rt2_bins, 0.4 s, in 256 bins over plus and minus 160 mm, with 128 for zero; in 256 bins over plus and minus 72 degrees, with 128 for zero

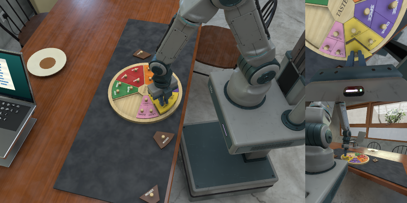R 383 -31 792, -6 5 -100, -92 -39 4, 11. Base. Camera 500 556 1661, -7 -56 -82, -99 13 -1

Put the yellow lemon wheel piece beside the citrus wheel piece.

0 131 124 118 128 128 128 255 128 128 128
